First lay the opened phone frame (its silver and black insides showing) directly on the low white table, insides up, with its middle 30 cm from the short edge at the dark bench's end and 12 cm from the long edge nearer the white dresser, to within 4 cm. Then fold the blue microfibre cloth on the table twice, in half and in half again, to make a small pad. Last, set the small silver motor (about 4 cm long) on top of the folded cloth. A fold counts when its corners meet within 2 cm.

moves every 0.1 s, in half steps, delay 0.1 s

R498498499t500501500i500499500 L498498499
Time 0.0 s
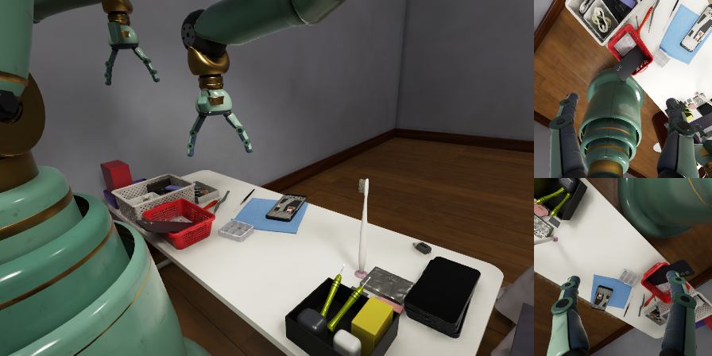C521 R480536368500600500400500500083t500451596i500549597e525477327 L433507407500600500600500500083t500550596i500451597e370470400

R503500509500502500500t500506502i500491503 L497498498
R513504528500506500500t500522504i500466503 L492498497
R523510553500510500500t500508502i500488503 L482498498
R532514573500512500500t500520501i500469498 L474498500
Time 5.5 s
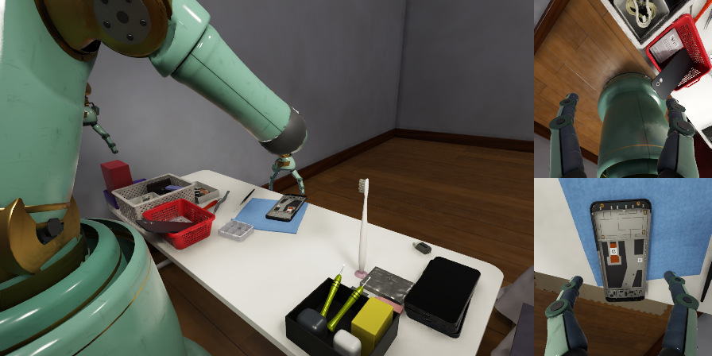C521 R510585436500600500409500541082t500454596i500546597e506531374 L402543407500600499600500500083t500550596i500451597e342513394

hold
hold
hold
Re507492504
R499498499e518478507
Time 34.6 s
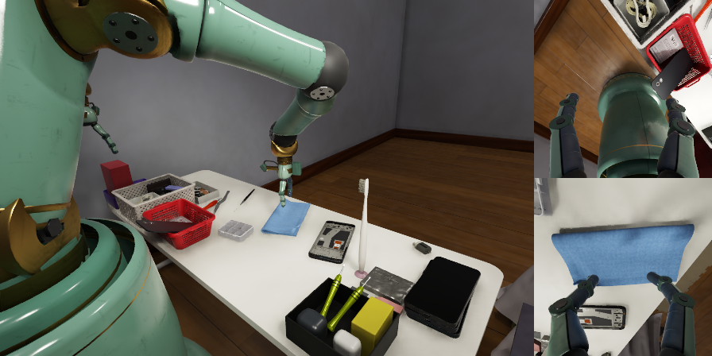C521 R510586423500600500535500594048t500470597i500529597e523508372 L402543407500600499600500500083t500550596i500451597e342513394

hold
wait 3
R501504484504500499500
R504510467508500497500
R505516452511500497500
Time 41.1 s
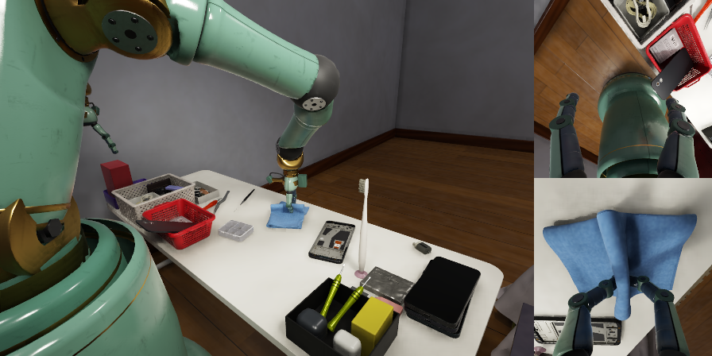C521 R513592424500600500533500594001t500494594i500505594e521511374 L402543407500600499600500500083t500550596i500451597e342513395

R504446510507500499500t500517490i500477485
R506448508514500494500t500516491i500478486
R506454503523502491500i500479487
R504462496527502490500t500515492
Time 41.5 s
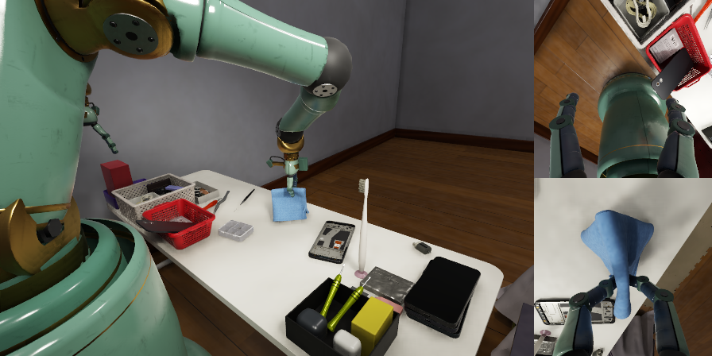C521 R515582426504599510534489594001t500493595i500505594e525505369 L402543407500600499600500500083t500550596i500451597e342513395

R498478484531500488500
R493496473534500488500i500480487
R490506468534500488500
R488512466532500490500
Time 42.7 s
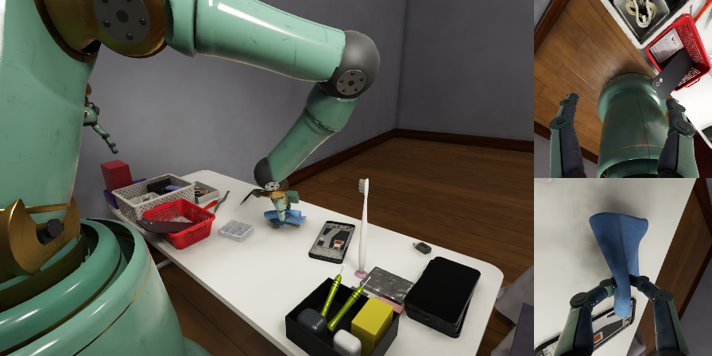C521 R508591407520580557527440575001t500494595i500506595e528507355 L402543407500600499600500500083t500550596i500451597e342513395

R488522472508500497500
R493518476507500499500
R496510484504500499500i500480487
hold
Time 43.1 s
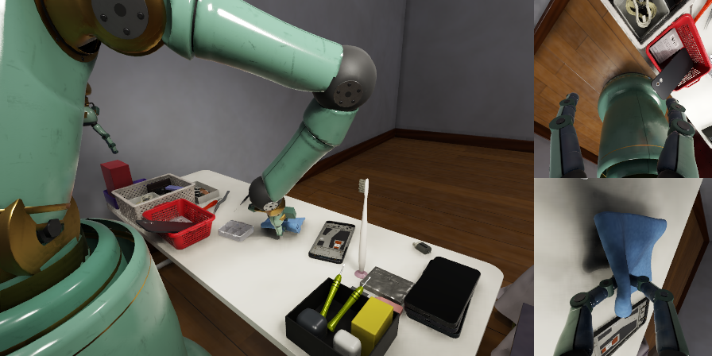C521 R507595403521577560526436572001t500494595i500506595e527510354 L402543407500600499600500500083t500550596i500451597e342513395

hold
hold
R499502496504498499500e497504506
R497506492510498496500
R496508490511500494500
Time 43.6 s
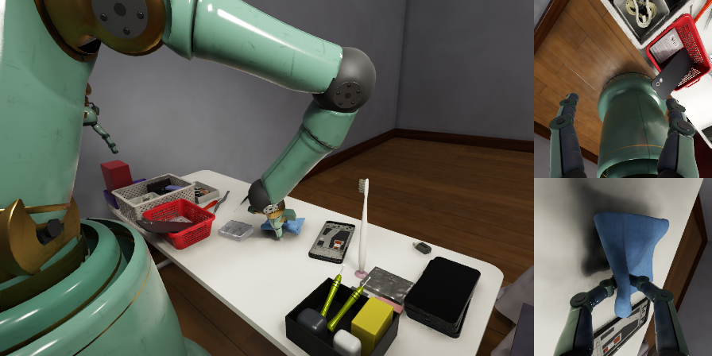C521 R507595402522575562525434571001t500494595i500506595e526512354 L402543407500600499600500500083t500550596i500451597e342513395

R494508489510500496500
hold
R499500496
hold
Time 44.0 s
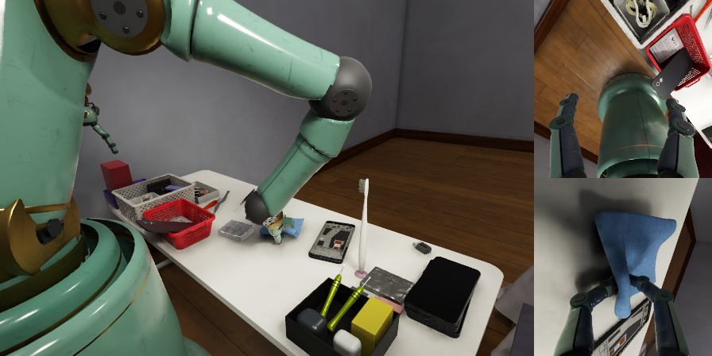C521 R506597400524571566523430567001t500494595i500506595e526514353 L402543407500600499600500500083t500550596i500451597e342513395

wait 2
R499496499t500511494i500483490
R497496494t500500499i500495497
R497494492t500489501i500510501
R499494493t500486502i500514502
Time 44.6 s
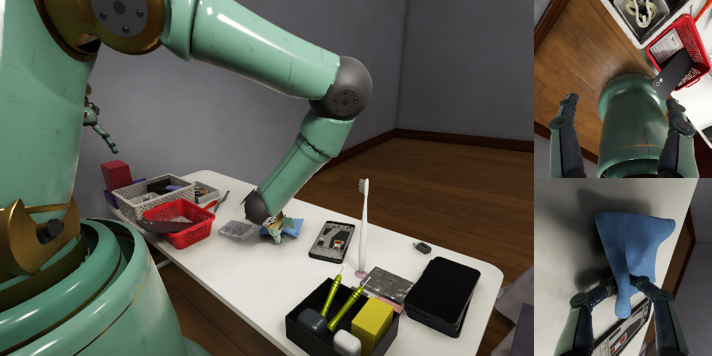C521 R506597399524571566523430567002t500493595i500506595e526514353 L402543407500600499600500500083t500550596i500451597e342513395

R499494493t500486501i500516502
R496496493t500493501i500509501
R496496493t500493501
R499496493
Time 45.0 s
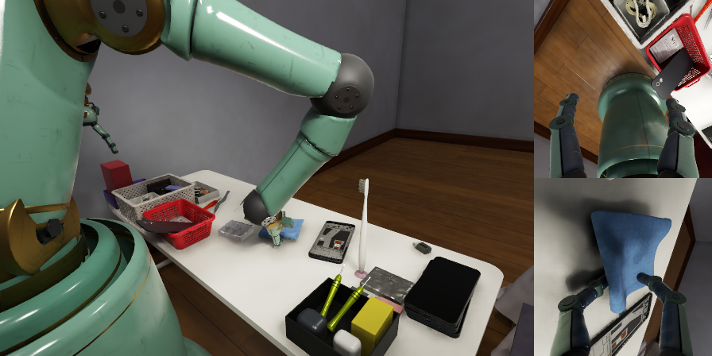C521 R505596398524571566523430567027t500483595i500520597e526513352 L402543407500600499600500500083t500550596i500451597e342513395

R499496493t500493501
R497494492t500490501i500503500
R496488487t500490501
R494482483t500491501
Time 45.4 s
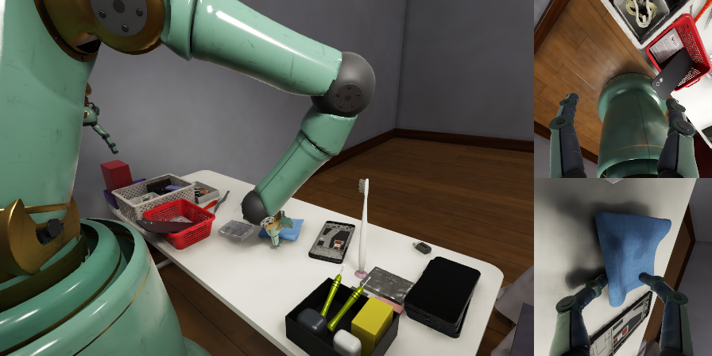C521 R505595397524571566523430567033t500478596i500522597e527512352 L402543407500600499600500500083t500550596i500451597e342513395

R493474479i500501500
R493466479496500501500t500501500
R494466483484500504500t500505499
R497470492475500509500
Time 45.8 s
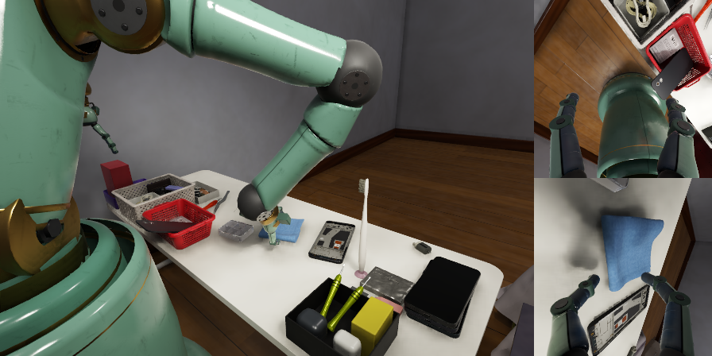C521 R503589393523573564524432569040t500472597i500523597e529506350 L402543407500600499600500500083t500550596i500451597e342513395

R499470496469500512500
R499470499469502512500
R499476499475502509500
R499484499483500506500
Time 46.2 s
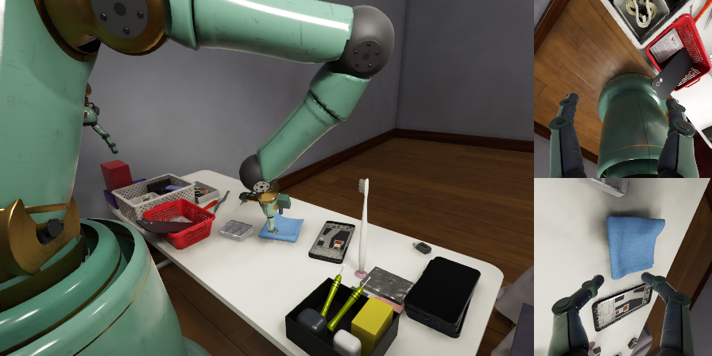C521 R503583392517587546529451582037t500476596i500523597e531498350 L402543407500600499600500500083t500550596i500451597e342513395

R499490499492500503500
hold
hold
hold
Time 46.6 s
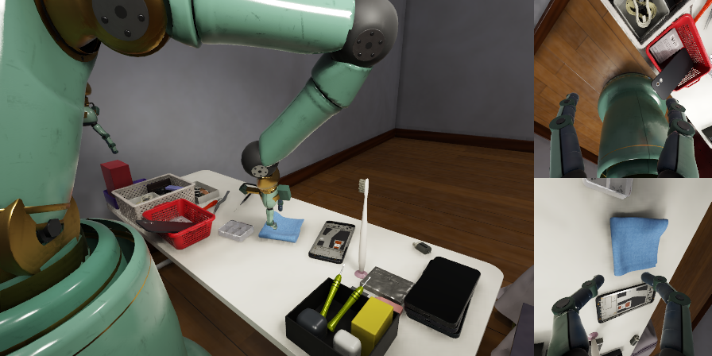C521 R503582391515590541530456585037t500476596i500523597e531496350 L402543407500600499600500500083t500550596i500451597e342513395

R514498503499506501500t500504500i500494499
R530498507497512503500t500514497i500480494
R550498512496520504500t500507499i500490498
R564498515496528504500t500497501i500505501
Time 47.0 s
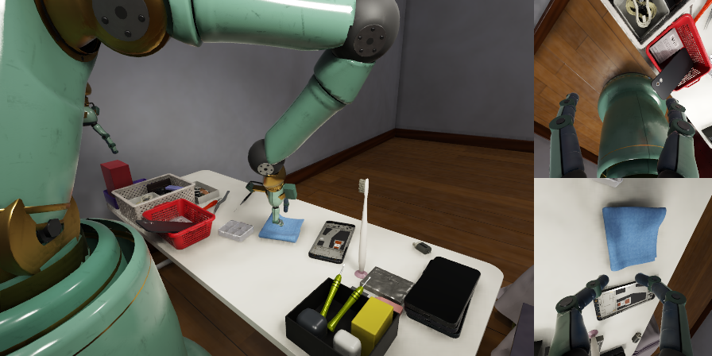C521 R507582392516591539536458583018t500484595i500513594e532495350 L402543407500600499600500500083t500550596i500451597e342513395

R571496516494532506500
R574496516493532504500
R575496518493532504500i500504501
R575498515494532506500
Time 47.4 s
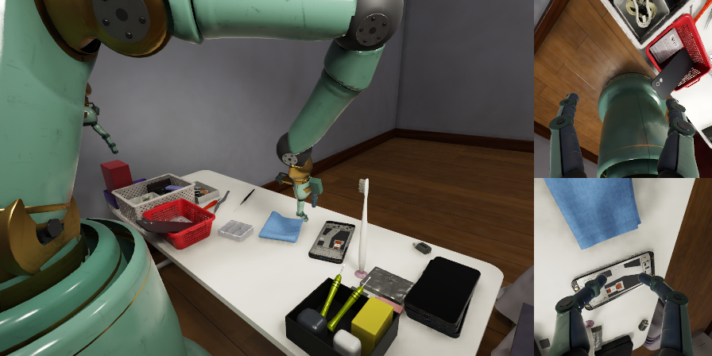C521 R525582396521593529559464573032t500478596i500521596e532491349 L402543407500600499600500500083t500550596i500451597e342513395

R575498506494532506500
R578498495493530504500
R583500481493528504500
R589502466494526506500
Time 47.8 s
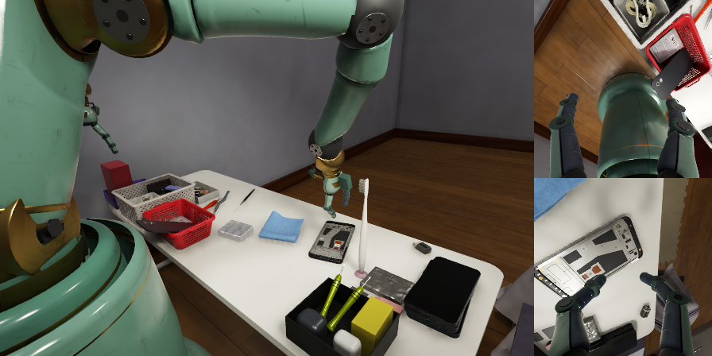C521 R540582396523595520573469561033t500478597i500522597e532490349 L402543407500600499600500500083t500550596i500451597e342513395

R587502457496524504500
R587502451494522503500
R586502450494522503500
R584502451496522504500
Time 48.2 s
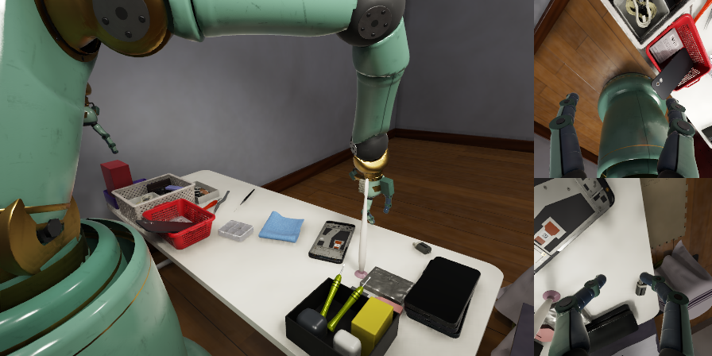C521 R562583385523597511585475546033t500478597i500522597e532490348 L402543407500600499600500500083t500550596i500451597e342513395

R576508457496520504500
R565518465497516503500
R541526481499510501500
R517528494
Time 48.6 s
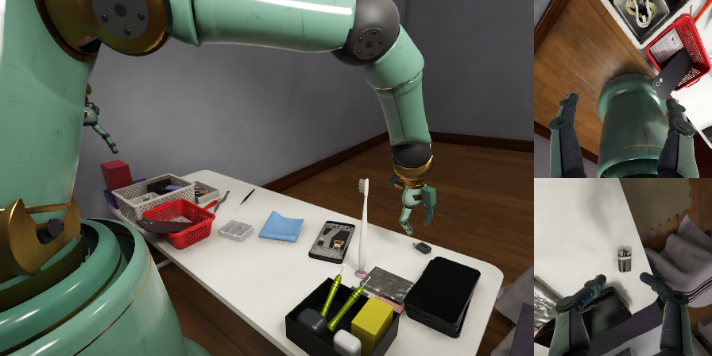C521 R575587378521597507590478536033t500478597i500522597e531498351 L402543407500600499600500500083t500550596i500451597e342513394

R504518499
hold
hold
hold
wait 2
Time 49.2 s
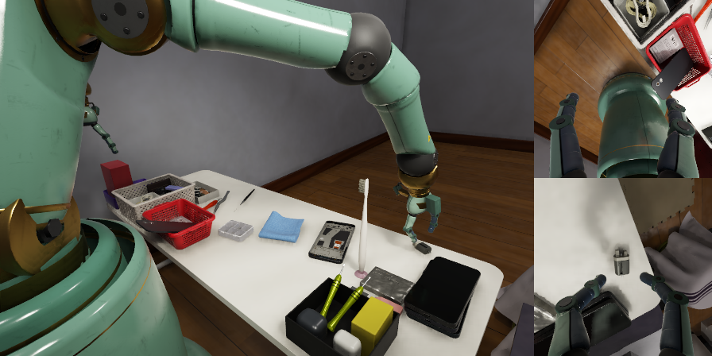C521 R576589378521597507590478536033t500478597i500522597e530502351 L402543407500600499600500500083t500550596i500451597e342513394

hold
R503514500500502500500t500504499i500495499
R504530501499504501500t500511497i500485496
R506536500t500505499i500493499
R506530500t500497501i500503501
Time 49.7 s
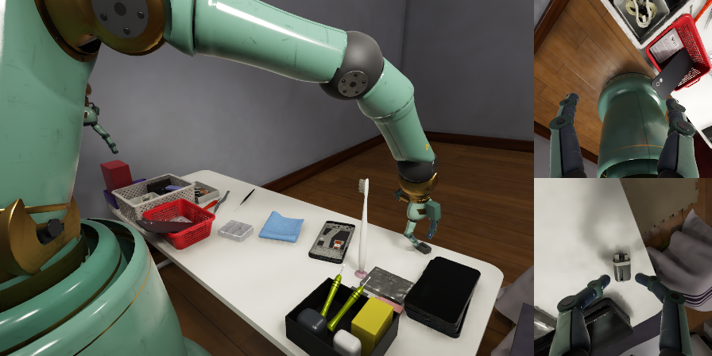C521 R577595379521598506591479535016t500485595i500512595e527510354 L402543407500600499600500500083t500550596i500451597e342513394

R501516499i500508502
Rt500496501
hold
Rt500497500
Rt500504500i500495500
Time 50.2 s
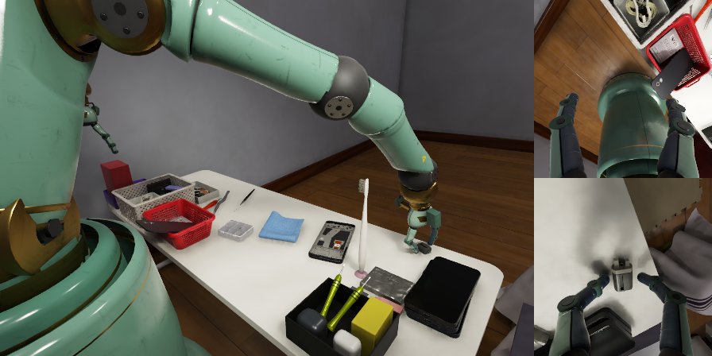C521 R577597379521598506591479535028t500481596i500520597e525514355 L402543407500600499600500500083t500550596i500451597e342513394

Ri500495500
Ri500495500
Rt500504500i500495500
Rt500504500i500495500
Rt500503500i500497500
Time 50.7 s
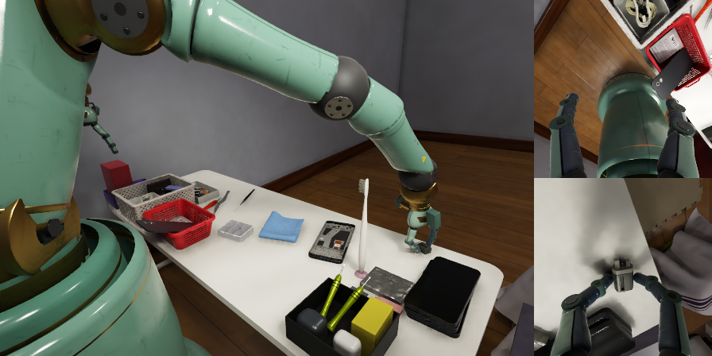C521 R577597379521598506591479535018t500486596i500515597e525514355 L402543407500600499600500500083t500550596i500451597e342513395

Rt500507497i500487495
Rt500515493i500476487
Rt500520488i500470480
Rt500520489i500471482
Rt500521489
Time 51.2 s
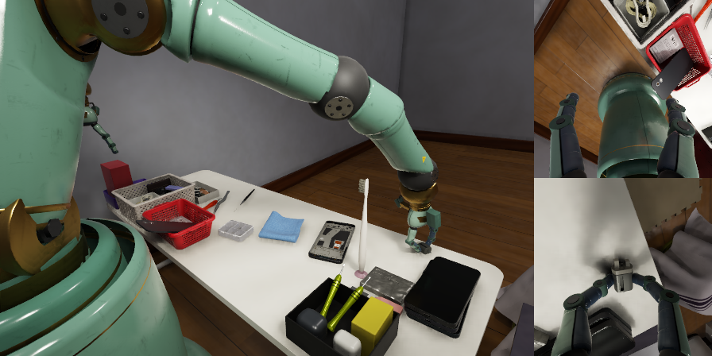C521 R577597379521598506591479535014t500488595i500512596e525514355 L402543407500600499600500500083t500550596i500451597e342513394

Ri500471482
hold
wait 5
R493476499
R487454499
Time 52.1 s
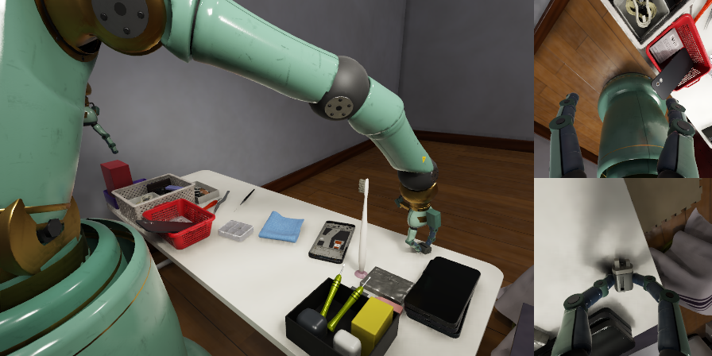C521 R577596379521598506591478535014t500488595i500513596e527511354 L402543407500600499600500500083t500550596i500451597e342513394

R476436499
R459432505501500501500
R432452518500500503500
R408478531499500504500
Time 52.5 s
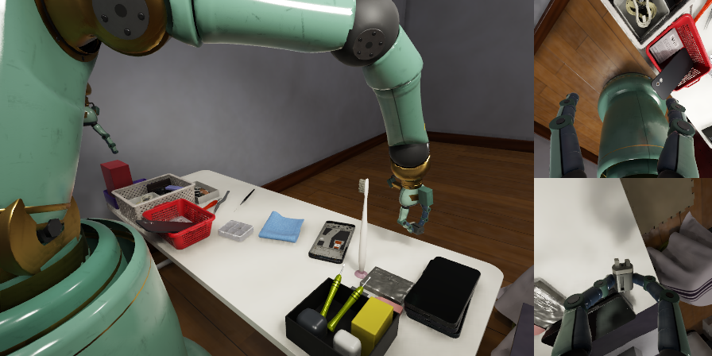C521 R568584380520598506591479535014t500488595i500513596e532492349 L402543407500600499600500500083t500550596i500451597e342513394

R400492539500500506500
R400496539500500506500
R400498539499500504500
R400498539499500504500
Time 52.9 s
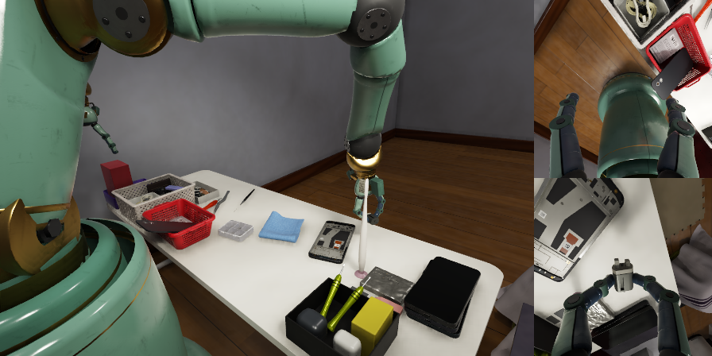C521 R547583389516599505592483536014t500488595i500513596e532490349 L402543407500600499600500500083t500550596i500451597e342513395

R400498542499500504500
R400498542499500504500
R400498539500500506500e493530527
R400498539500500506500
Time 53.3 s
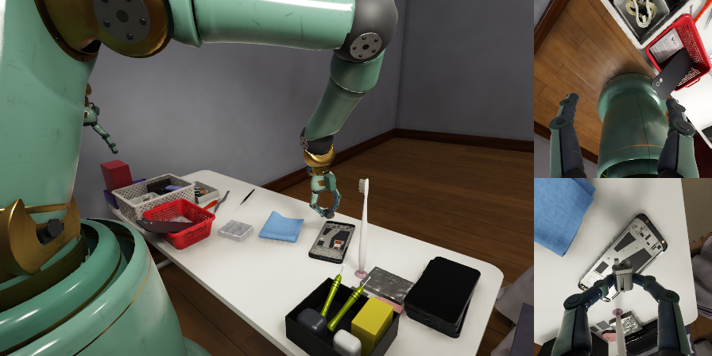C521 R525583398513599504592486536014t500488595i500513596e531496353 L402543407500600499600500500083t500550596i500451597e342513395

R403498539499500504500
R413504535499500504500
R438522523499500504500
R466540512
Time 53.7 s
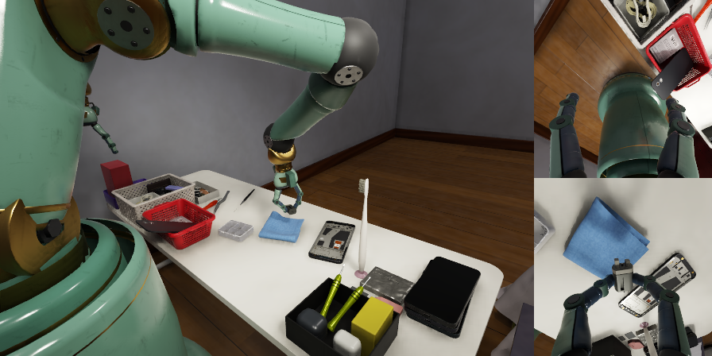C521 R509584405510599504593489536014t500488595i500513596e529502359 L402543407500600499600500500083t500550596i500451597e342513395

R486542503
R496534501
R500524500
R500518497
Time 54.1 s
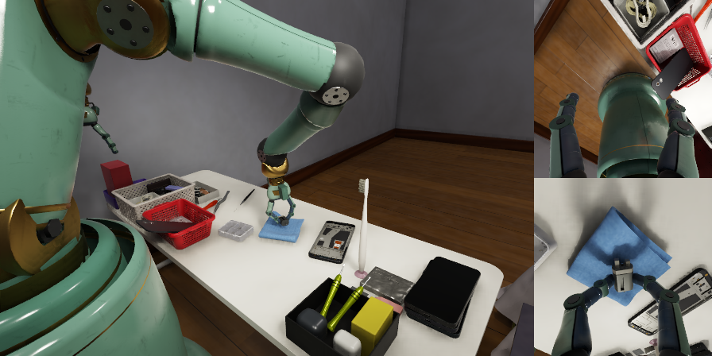C521 R506593407509600503593490536014t500488595i500513596e526510363 L402543407500600499600500500083t500550596i500451597e342513395

hold
R500502500
hold
hold
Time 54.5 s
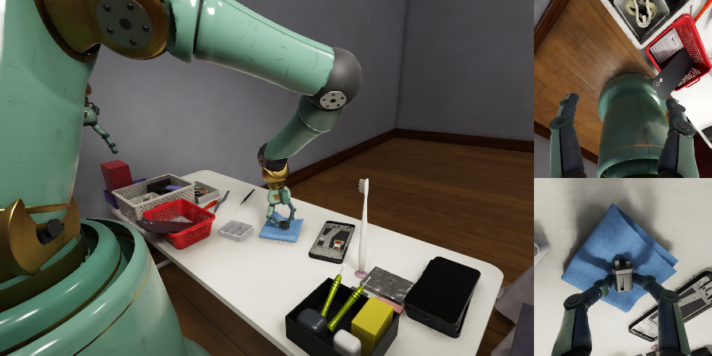C521 R506595406509600503593490536014t500488595i500513596e525511363 L402543407500600499600500500083t500550596i500451597e342513395

R499496499t500515493i500477488
Rt500505498i500491497
R500496500499502499500t500499500i500501500
R500492500
R500480500t500498500i500502500
R500466497t500496500i500504500
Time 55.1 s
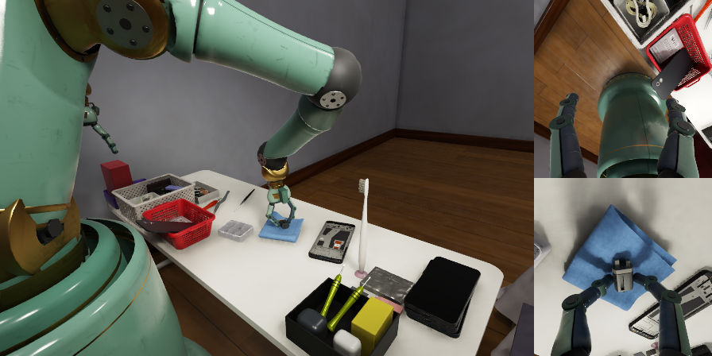C521 R506593407510599502593490535019t500485596i500515597e526510363 L402543407500600499600500500083t500550596i500451597e342513395

R500450497t500488500i500511500
R500438500t500491500i500510500
R500432500i500507500
R499434499
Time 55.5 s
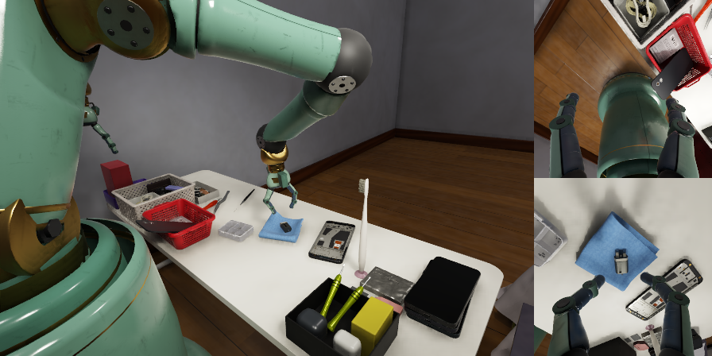C521 R506581407510599502593490535038t500476596i500524597e529503360 L402543407500600499600500500083t500550596i500451597e342513395

R499448499
R499464499
R499482499
hold
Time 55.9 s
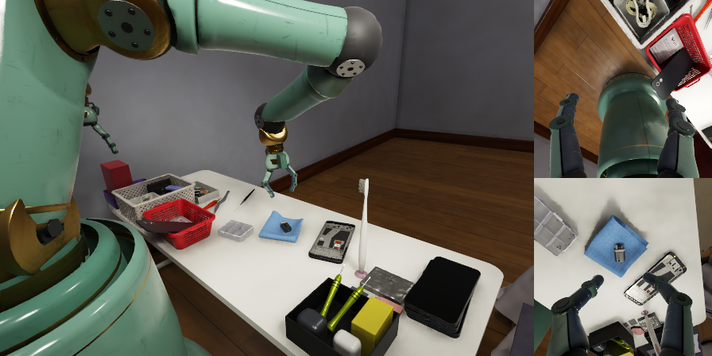C521 R506573406510599502593490535039t500475596i500525597e530499358 L402543407500600499600500500083t500550596i500451597e342513395

hold
hold
hold
hold
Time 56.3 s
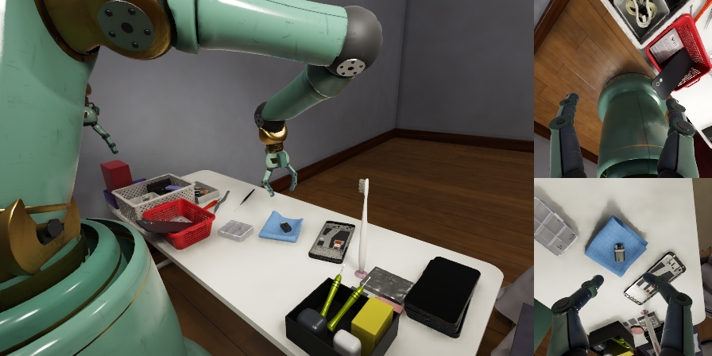C521 R506573407510599502593490535039t500475596i500525597e530499358 L402543407500600499600500500083t500550596i500451597e342513395

hold
hold
hold
hold
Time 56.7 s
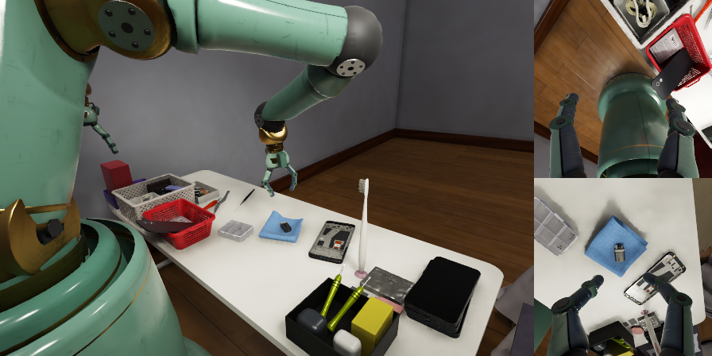C521 R506573407510599502593490535039t500475596i500525597e530499358 L402543407500600499600500500083t500550596i500451597e342513395

done
